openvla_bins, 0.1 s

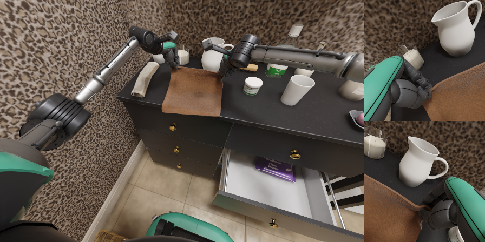R 164 -202 588, -10 39 91, 28 -87 41, 0, tips 13 43 122, 17 56 125, 3 54 125, -12 49 122, -27 51 110. L -25 -257 641, 31 53 79, -30 84 -44, 0, tips 15 -40 124, 20 -50 125, 3 -50 126, -12 -47 122, -28 -49 110. Base. Head 18 42. Camera 1265, -5 -64 -77

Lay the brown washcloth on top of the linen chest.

127 130 127 133 129 126 1 128 128 128 128 128 128 128 128 128 128 128 128 128 128 128 127 131 126 133 129 127 0 128 128 128 128 128 128 128 128 128 128 128 128 128 128 128 128 128 128 128 128
